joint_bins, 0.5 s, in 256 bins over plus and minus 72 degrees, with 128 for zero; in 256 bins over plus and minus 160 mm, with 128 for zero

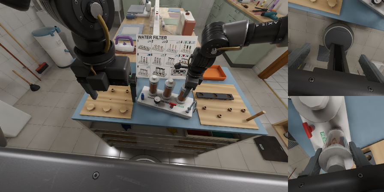R joints 113 24 -119 107 -65 14 -85, 511 -194 1018, 0 1 -100, 97 -25 0, 58. L joints 134 20 -82 137 -70 44 -141, 297 110 1220, 0 0 -100, 0 -100 0, 110. Torso joints 779. Camera 124 6 1465, 59 5 -80, 9 -100 0

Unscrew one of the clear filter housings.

128 128 128 128 128 128 128 112 128 128 128 128 128 128 128 255 128
